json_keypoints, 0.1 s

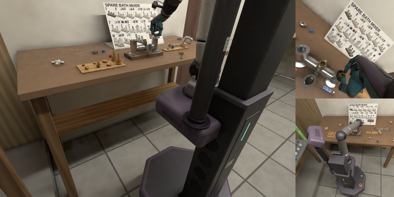R 525 -103 949, 0 1 -100, 100 1 0, 6, tips 18 29 107, 19 56 109, 6 45 64, -10 42 57, -22 41 52. Base. Camera -298 524 1151, 69 -50 -53, -56 -83 5
{"arm": {"points": [525.4, -103.4, 1069.2, 512.0, -102.9, 949.3, 538.3, -102.6, 949.2], "thumb": [17.8, 29.3, 107.0], "index": [18.8, 56.4, 108.8], "middle": [6.3, 44.6, 64.2], "ring": [-10.4, 42.2, 57.3], "little": [-21.6, 41.2, 52.3]}, "base": [0.0, 0.0, 0.000]}

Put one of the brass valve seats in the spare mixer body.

{"arm": {"points": [523.5, -103.0, 1065.7, 513.2, -102.4, 945.7, 533.2, -102.2, 945.6], "thumb": [17.4, 31.4, 105.3], "index": [19.0, 52.3, 106.5], "middle": [6.3, 44.2, 64.4], "ring": [-10.6, 42.4, 56.9], "little": [-20.7, 40.7, 52.9]}, "base": [0.0, 0.1, 0.000]}
